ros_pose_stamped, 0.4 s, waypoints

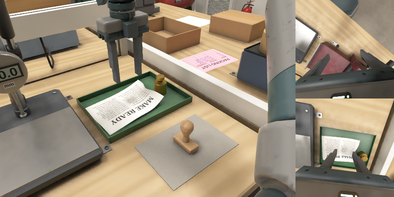R 379 -675 99, 1 0 -100, -70 -72 -1, 63. L 677 -79 245, 0 0 -100, 0 100 0, 128. Camera 213 -121 409, 16 -81 -57, -99 -17 -3
right_pose: {position: {x: 0.3794, y: -0.6750, z: 0.0994}, orientation: {x: -0.927, y: 0.375, z: -0.004, w: 0.003}}
right_gripper: {position: 0.0634}
left_pose: {position: {x: 0.6774, y: -0.0793, z: 0.2449}, orientation: {x: 0.000, y: -1.000, z: -0.001, w: 0.002}}
left_gripper: {position: 0.1280}

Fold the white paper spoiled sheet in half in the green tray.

right_pose: {position: {x: 0.3116, y: -0.7139, z: 0.1046}, orientation: {x: -0.927, y: 0.375, z: 0.000, w: 0.000}}
left_pose: {position: {x: 0.6776, y: -0.0794, z: 0.2450}, orientation: {x: 0.000, y: -1.000, z: -0.001, w: 0.002}}
